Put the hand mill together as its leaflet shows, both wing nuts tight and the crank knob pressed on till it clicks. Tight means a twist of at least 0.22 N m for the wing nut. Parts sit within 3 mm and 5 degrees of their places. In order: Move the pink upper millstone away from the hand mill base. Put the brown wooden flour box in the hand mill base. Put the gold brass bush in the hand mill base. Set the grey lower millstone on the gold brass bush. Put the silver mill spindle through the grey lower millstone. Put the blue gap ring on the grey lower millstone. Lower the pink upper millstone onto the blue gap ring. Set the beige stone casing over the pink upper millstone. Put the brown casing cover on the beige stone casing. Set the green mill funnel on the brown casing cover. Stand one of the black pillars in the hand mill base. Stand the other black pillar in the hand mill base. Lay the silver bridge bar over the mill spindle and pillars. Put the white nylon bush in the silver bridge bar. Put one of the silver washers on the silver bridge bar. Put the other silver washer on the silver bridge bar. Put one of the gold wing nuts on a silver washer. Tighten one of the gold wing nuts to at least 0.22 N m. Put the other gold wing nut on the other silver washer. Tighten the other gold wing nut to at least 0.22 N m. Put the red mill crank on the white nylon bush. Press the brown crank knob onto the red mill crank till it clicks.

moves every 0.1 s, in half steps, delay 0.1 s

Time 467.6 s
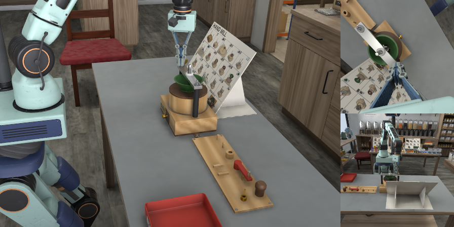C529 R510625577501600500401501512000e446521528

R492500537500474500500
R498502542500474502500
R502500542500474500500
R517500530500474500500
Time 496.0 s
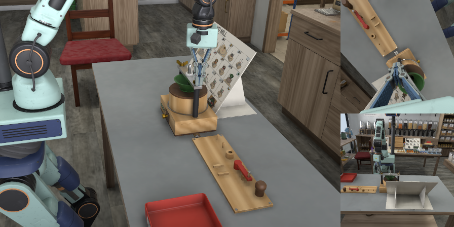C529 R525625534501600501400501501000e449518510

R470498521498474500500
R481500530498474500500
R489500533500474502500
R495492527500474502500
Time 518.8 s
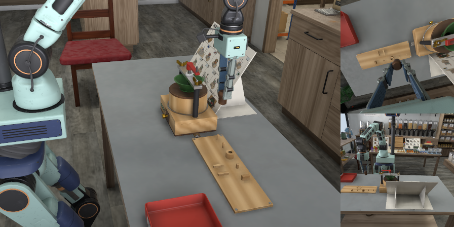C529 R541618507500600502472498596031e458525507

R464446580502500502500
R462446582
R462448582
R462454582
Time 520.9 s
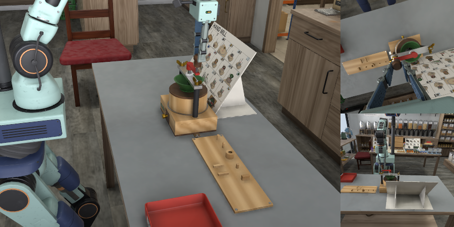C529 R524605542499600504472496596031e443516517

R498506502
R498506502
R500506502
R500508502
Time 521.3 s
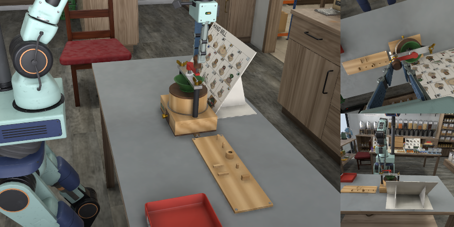C529 R524606542499600503472497596031e443516517

R500512502
R498514502
R498518504
R502500502500500500500
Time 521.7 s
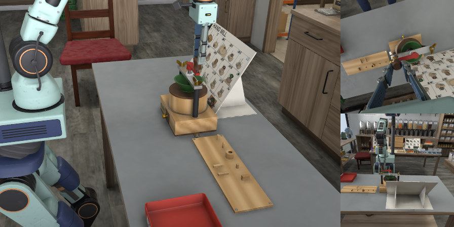C529 R524608542499600503472497596031e444516518

R502486498
hold
hold
hold
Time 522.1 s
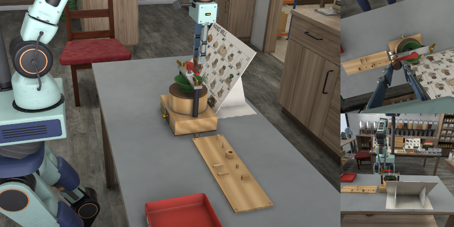C529 R524607542500600503472497596031e443516518

R500500500
hold
R500498502
R500492502
R500490502
R500492500
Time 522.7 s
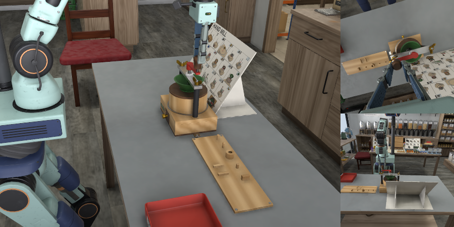C529 R524606543500600503472497596031e443516518

hold
R502500500
R502504500
R502506500
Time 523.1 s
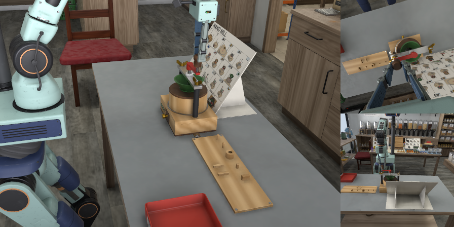C529 R524605543500600503472497596031e443516518

R500506500502500500500
R500506502
R500510502
R498514504
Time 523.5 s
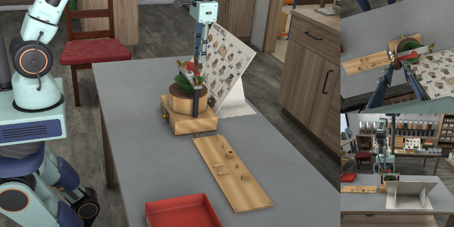C529 R525606542500600504472496596031e443516517

R498518504
R498520504
R500498504
hold
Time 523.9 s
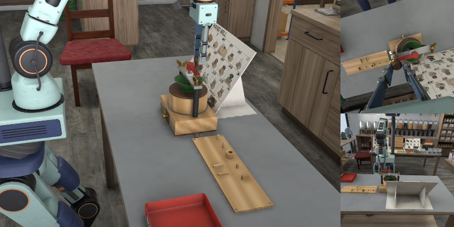C529 R525607542500600503472497596031e444517518

hold
hold
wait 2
R498498500
R498494500500500498500
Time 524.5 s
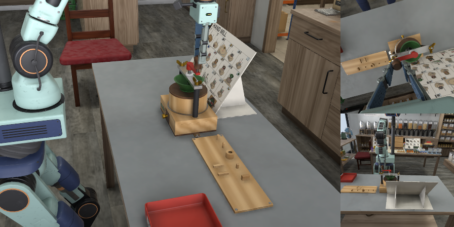C529 R525607543500600504472496596030e444516517

R498492500502500496500
R500490500502500496500
hold
hold
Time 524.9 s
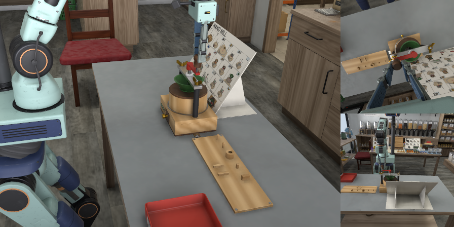C529 R524605543502600505472496596030e442515517

R500504500
R500504500
R500506502
R500506502
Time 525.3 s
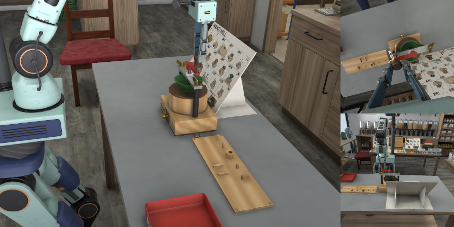C529 R524605543502600505472496596030e442515517

R498508502
R498510502
R498514502
R498516502
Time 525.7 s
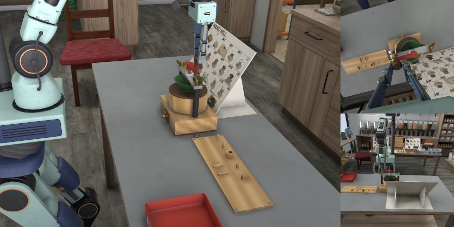C529 R524606543502600504472497596030e442515517

R500518504502500500500
R500500502500500500500
R500496504
hold
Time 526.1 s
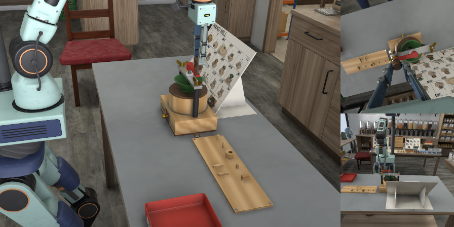C529 R524607542502600504472497596030e442515517

hold
hold
hold
R498500500502500498500
R498500500504500496500
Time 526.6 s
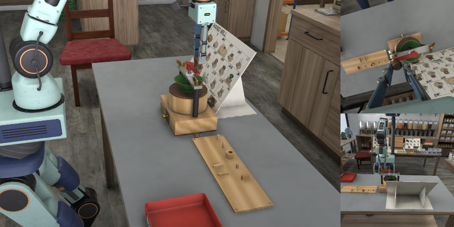C529 R524607543502600504472497596030e442516517

R498500498506500495500
R498500498506500495500
R500500500505500493500
R498506502
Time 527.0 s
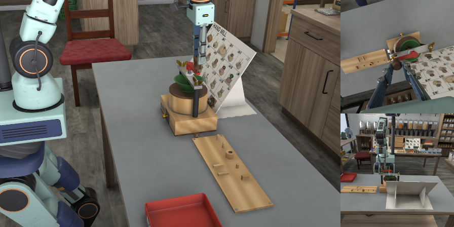C529 R524607543506600507472494596030e440514515

R498510502
R500512502
R500510500
R500508500
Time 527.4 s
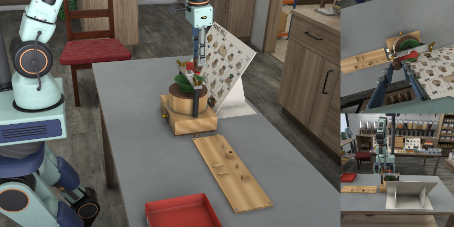C529 R524609543508599508472494596030e439514515

hold
R500504502
R500504502
R500506502
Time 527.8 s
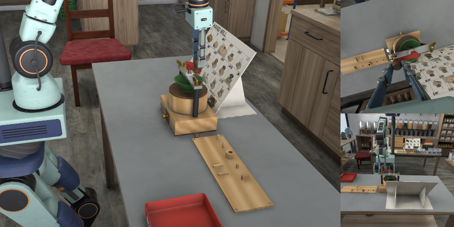C529 R524610543508599509472494596030e439514515

R500506500
R500508500
R500508502
R500510502
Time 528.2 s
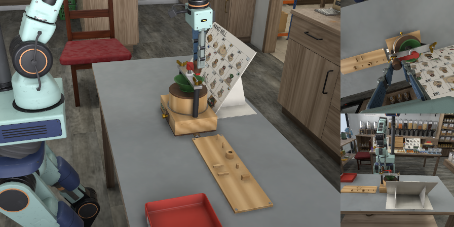C529 R524611543508599509472494596030e439514515

hold
hold
hold
R500500502
hold
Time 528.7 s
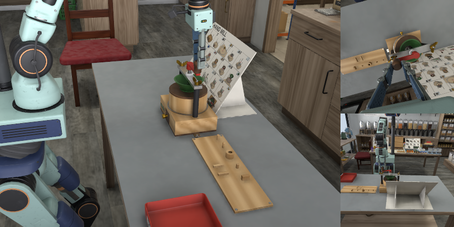C529 R524611542508599509472494596030e440514515

hold
hold
R500500500
hold
hold
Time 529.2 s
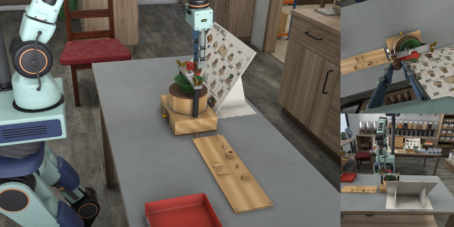C529 R524611542508599508472494596030e440514515

hold
R500502502500500500514
R500506502500500500511
R498508502
